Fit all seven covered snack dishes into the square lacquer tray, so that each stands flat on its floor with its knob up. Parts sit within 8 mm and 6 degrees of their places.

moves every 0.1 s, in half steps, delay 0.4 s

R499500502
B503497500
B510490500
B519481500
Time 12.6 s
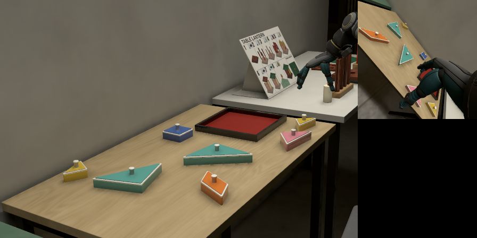C518 R601611644500600500411500545081t513490603i518589604m503590605e634579560

B529471500
B536464499
B541459499
B544456499
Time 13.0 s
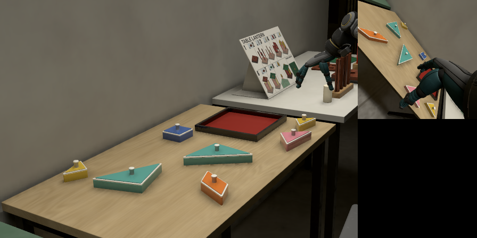C518 R599611649500600500411500545081t513490603i518589604m503590605e633579565

B545455500
R499500502 B543457500
B539461500
B533468499
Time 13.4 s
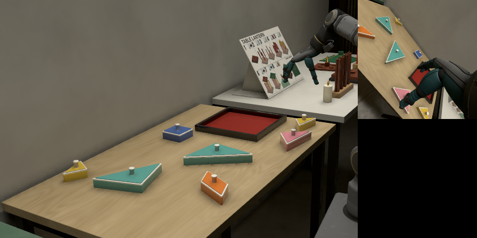C518 R592611672500600500411500545081t513490603i518589604m503590605e625579587

B524476499
B514486500
hold
hold
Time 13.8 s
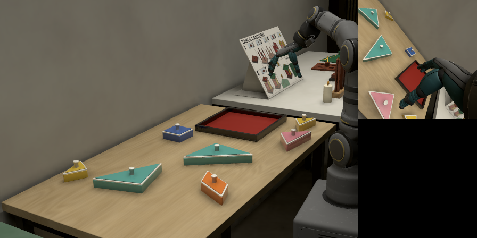C518 R584611695500600500411500545081t513490603i518589604m503590605e618579609

hold
hold
hold
hold
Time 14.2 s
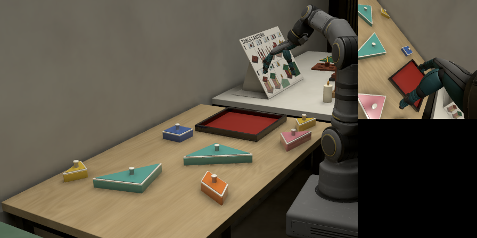C518 R583611699500600500411500545081t513490603i518589604m503590605e616579614

R496502498t500504501i500496501m500496500
R493502496500502500500t500510501i500490501m500490500
R486506493500506500500t500511501i500488501m500488500
R480508490500508500500t500513500i500488500m500488500
R472514485500512500500t500511500i500489500m500488500
R466518483500514500500t500511500i500489500m500488500
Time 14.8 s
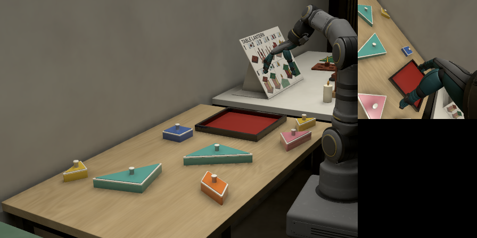C518 R582611699500600500411500545081t513492604i518586605m503588605e616579613

R458522476500516500500t500505500i500497500m500498500
R453526473500520500500t501516498i500491499m500495499
R449532469500522500500t500503500i500498500m500497500
R447534468500524500500t500509499i500492499m500494499
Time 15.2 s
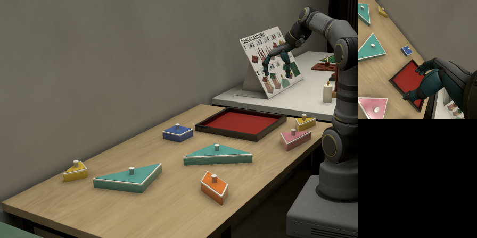C518 R579613697500600500414500550053t513506605i518571606m503572605e617579610

R445534467500524500500t499496500i500501500m500498500
R444534469500526500500t500497500i500502500
R445534467500526500500
R445534467500524500500
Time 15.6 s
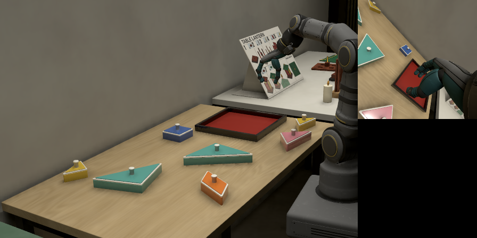C518 R570618691500600500421500561036t513517604i518564605m503566605e619580604

R443532466500524500500
R441532467500524500500
R440532469500526500500
R441534470500526500500
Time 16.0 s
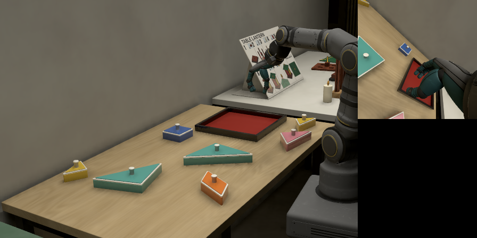C518 R560625685500600500432500573038t513514604i518565605m503565605e619580600

R441532470499524502500
R441532467499524502500
R440532464499524502500
R441532465500526500500
